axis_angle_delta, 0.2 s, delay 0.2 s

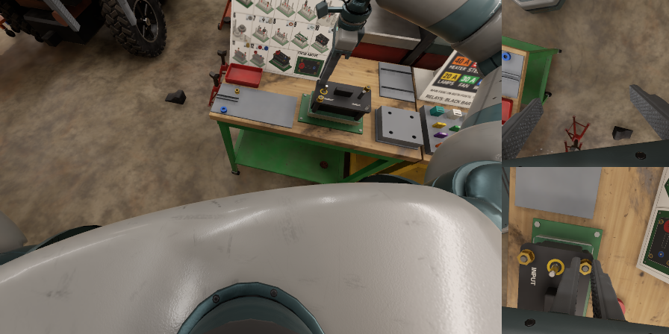R 565 -353 111, 0 0 -100, 92 -39 0, 16. L 657 267 294, 0 0 -100, 0 100 0, 128. Head -10 69. Camera 111 -10 552, 35 -6 -93, -17 -98 0

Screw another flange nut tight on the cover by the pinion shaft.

right position: -0.1 -0.1 0.0; rotation: 0.01 0.03 1.00 2.7; gripper: 2.7
left position: 0.0 0.0 0.0; rotation: -0.29 -0.95 -0.09 0.1
